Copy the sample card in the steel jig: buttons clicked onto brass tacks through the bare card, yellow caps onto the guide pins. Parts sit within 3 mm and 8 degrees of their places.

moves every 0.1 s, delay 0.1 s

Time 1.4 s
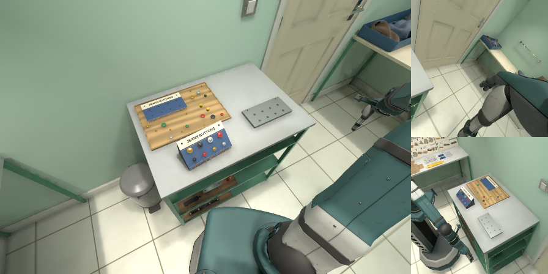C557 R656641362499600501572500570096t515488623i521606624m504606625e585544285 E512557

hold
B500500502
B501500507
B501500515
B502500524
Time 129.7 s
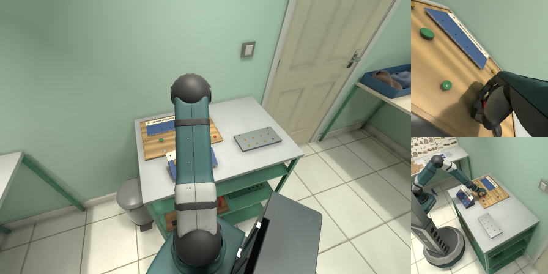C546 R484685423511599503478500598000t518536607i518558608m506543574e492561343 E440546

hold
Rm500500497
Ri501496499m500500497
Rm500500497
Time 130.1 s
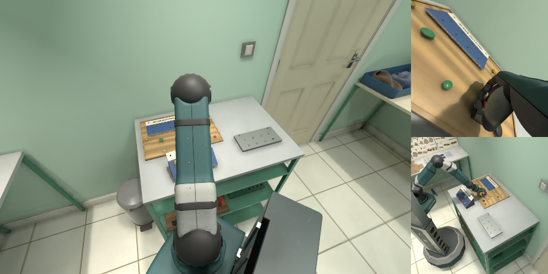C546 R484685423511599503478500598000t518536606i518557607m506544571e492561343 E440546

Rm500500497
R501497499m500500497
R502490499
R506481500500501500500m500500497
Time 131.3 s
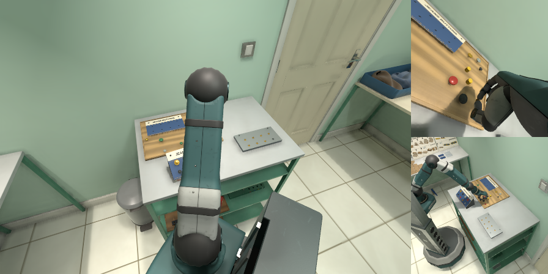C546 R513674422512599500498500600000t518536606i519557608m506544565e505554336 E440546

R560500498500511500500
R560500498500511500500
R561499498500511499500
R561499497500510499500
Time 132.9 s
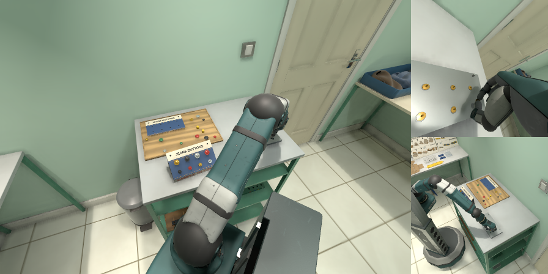C546 R594678420511599494544501590000t518536606i519557608m506544565e538573338 E440546

hold
hold
hold
hold
R501504499
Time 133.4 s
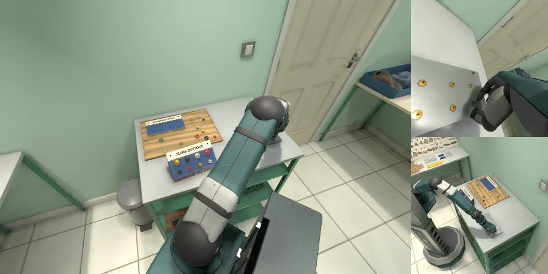C546 R595679420511599495545500589000t518536606i519557608m506544565e539573338 E440546

R501508498
R501508498
R500505499
R500503500
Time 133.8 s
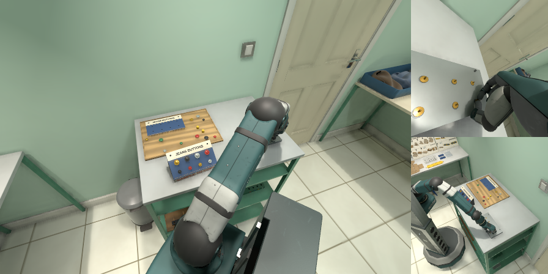C546 R595682419511599495545500589000t518536606i519557608m506544565e539574339 E440546

Rt501502499i500497499m500501500
Rt500501500i500499500m500501500
Rt500499500i500501500m500499500
Rt500498500i500503500m500499500
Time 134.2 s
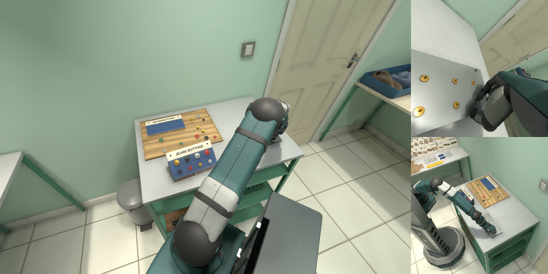C546 R595682419511599495545500589000t518535606i519556608m506544565e539575339 E440546

hold
Rt500499500i500503500m500500501
hold
R501500501
R501500503
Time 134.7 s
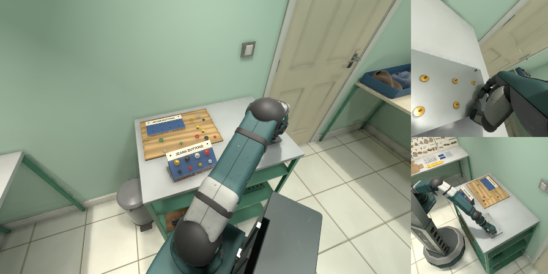C546 R596682419511599495545500589003t518534606i519560608m506543566e539575339 E440546

R502500503
R501500503m500500501
Rm500500504
R500500501m500500505
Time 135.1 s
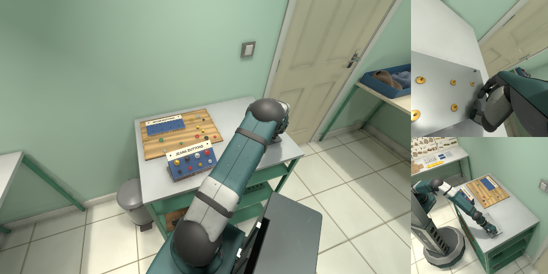C546 R596682420511599495545500589003t518534606i519560608m506543567e540576339 E440546

hold
hold
hold
R500498499
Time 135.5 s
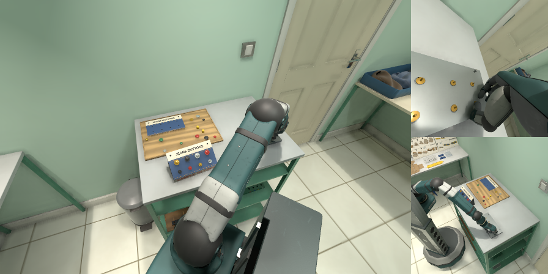C546 R596682420511599495545500589003t518534606i519560608m506543571e540576339 E440546

R499494498500501501500t499500500i499501500
R499485497501504503500
R500478497502507505500t500499500m500500502
R502476495504510506500
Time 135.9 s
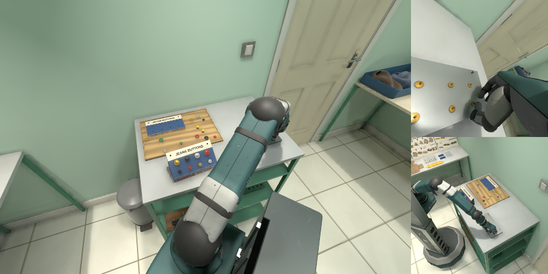C546 R596677420507600496550500587004t517534606i518561608m506543571e539572337 E440546

R503480494504512507500m500500502
R502485494503509505500m500500502
R502490496502505503500
hold
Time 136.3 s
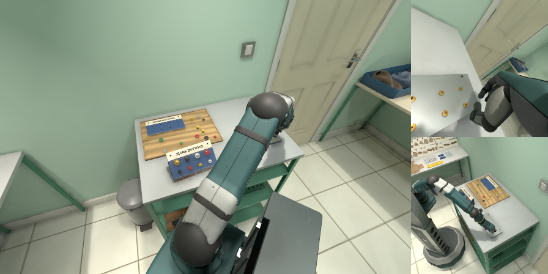C546 R596671418500600500560500580004t518533606i518561608m506543573e538568334 E440546

hold
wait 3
Rt500499502i500503502m500501502
Rt500486512i498516507m499504512
Rt500460516i498538510m497527535
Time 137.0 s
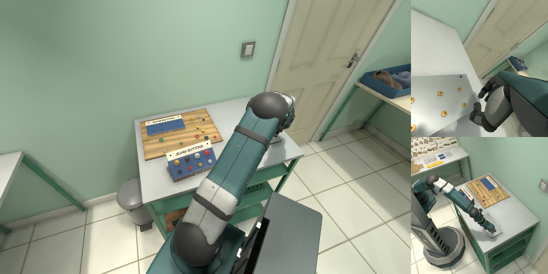C546 R596670418500600500561500580010t518530610i517566611m506544577e538568334 E440546

Rt496441503i501557500m496564538
Rt496448492i504550492m497579521
Rt498467485i505532488m500559502
Rt500485488i504513493m502528493
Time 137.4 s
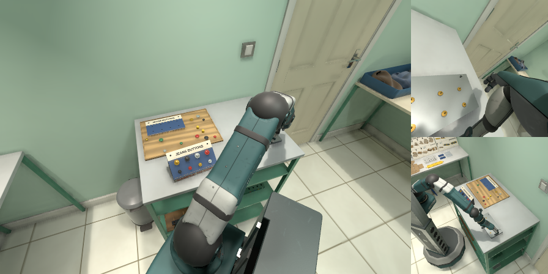C546 R596670418500600500561500580096t514470612i519625609m503618613e538568334 E440546

Rt501494494m502512495
hold
R496499500500499500500i500501500
R490499501500498500500
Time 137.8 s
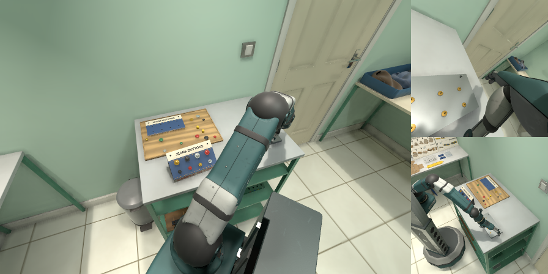C546 R596670418500600500560500580096t515464606i521630607m504630608e538568334 E440546

R482499503500497500500
R475500504500496500500
R468500506500495500500
R460500508500494500500
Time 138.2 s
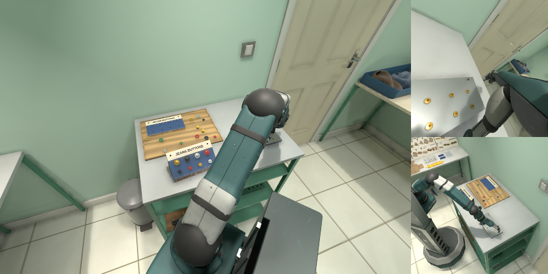C546 R586670419500600500556500583096t515464606i521630607m504630608e534565335 E440546

R453500509500492500500t500507507i500489509m500490509
R448500510500491500500t500506506i500498501m500499500
R444499511500490500500t500504503i500497502m500498501
R443499512499489500500t500503502i500495504m500495504
